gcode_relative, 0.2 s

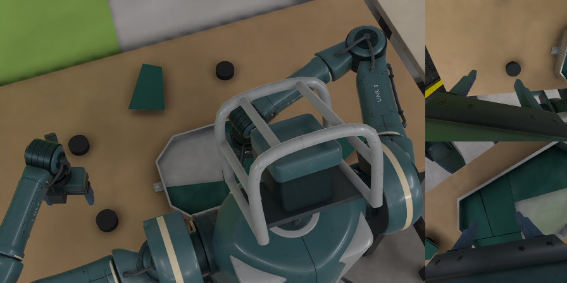R 297 -25 65, 0 0 -100, 26 96 0, 81. L 313 390 131, 0 0 -100, -32 -95 0, 83. Base. Camera -300 235 1329, 47 -14 -87, -32 -95 -2

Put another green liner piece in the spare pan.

T1 G91 G1 X-1.1 Y-43.8 Z23.0 A0.0 B-0.1 C-8.6 S80.9
